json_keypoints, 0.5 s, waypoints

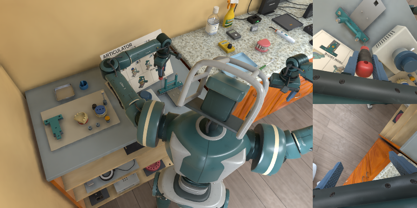R 383 -290 288, 0 0 -100, 0 100 0, 110. L 493 275 197, 0 2 -100, -97 23 0, 31. Base. Camera -407 80 1119, 58 15 -80, 25 -97 1
{"right": {"points": [382.9, -289.9, 408.4, 383.1, -354.9, 288.3, 383.2, -224.9, 288.4]}, "left": {"points": [492.7, 273.4, 317.3, 468.1, 281.3, 197.3, 518.0, 269.5, 197.3]}, "base": [0.0, 0.0, 0.000]}

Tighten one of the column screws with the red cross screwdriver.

{"right": {"points": [383.7, -289.6, 407.9, 383.7, -354.6, 287.9, 383.8, -224.6, 287.9]}, "left": {"points": [494.3, 275.2, 312.2, 491.3, 297.7, 192.5, 497.3, 256.4, 191.9]}, "base": [0.1, 0.0, 0.000]}
